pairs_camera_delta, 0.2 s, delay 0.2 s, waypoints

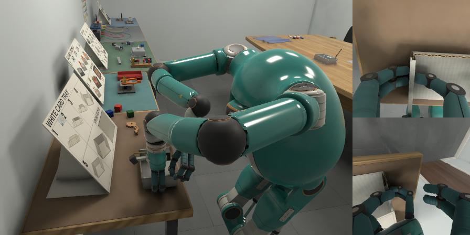R -2 186 843, -31 95 -5, 30 5 -95, 53, tips 0 -40 133, 12 30 131, -12 30 131. L -63 224 898, -2 89 46, -19 -45 87, 6, tips 0 12 127, 12 -11 133, -12 -12 133. Base. Camera 629, 2 -88 -47

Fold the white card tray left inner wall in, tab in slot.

R: position x=+17 y=-44 z=+54 rotation rx=-0.7 ry=-0.9 rz=-0.4 grip=-5 thumb thumb_x=+0 thumb_y=+7 thumb_z=-2 index index_x=+0 index_y=+0 index_z=+0 middle middle_x=+0 middle_y=+0 middle_z=+0 | L: position x=+0 y=-1 z=-1 rotation rx=-0.1 ry=-0.1 rz=+0.1 grip=+39 thumb thumb_x=+0 thumb_y=+20 thumb_z=+3 index index_x=+0 index_y=-19 index_z=-2 middle middle_x=+0 middle_y=-19 middle_z=-2 | base forward=-1 left=+0 turn_left=+0.0
